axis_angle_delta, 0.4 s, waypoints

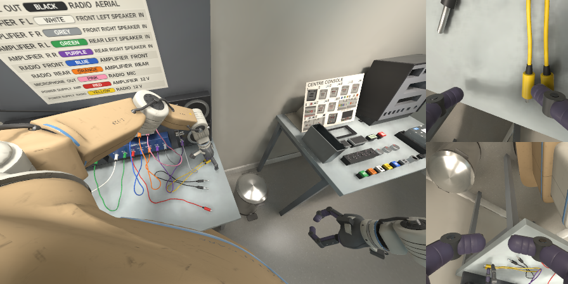R 315 -218 171, 12 42 -90, -96 27 0, 20, tips 0 -19 130, 0 18 131. L 451 221 32, 0 -22 -97, 48 86 -20, 69, tips 0 43 144, 0 -43 145. Base. Head 26 50. Camera 86 32 714, 57 28 -77, 43 -90 0

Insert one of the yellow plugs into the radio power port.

right position: 0.0 0.0 0.0; rotation: -0.66 -0.72 -0.23 0.2; gripper: 2.0; thumb: 0.0 0.0 0.0; index: 0.0 0.0 0.0
left position: 0.1 -0.2 -1.6; rotation: 0.39 -0.78 0.49 0.2; gripper: 5.6; thumb: 0.0 -0.7 -0.5; index: 0.0 0.8 -0.4
base: 0.0 0.0 -0.1
